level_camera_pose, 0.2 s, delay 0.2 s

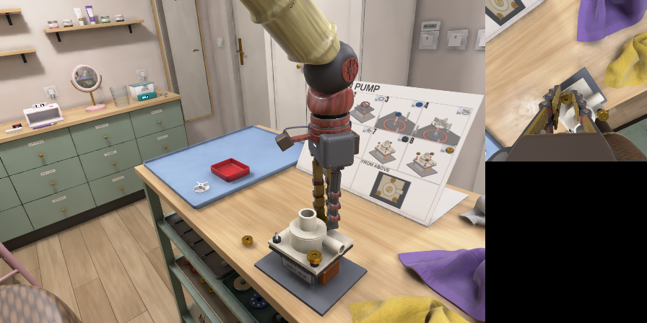R 130 364 506, 1 100 1, 12 1 -99, 23. Camera 466, -4 42 91, 99 11 0
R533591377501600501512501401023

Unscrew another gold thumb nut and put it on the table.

R532591378500600500579500439038
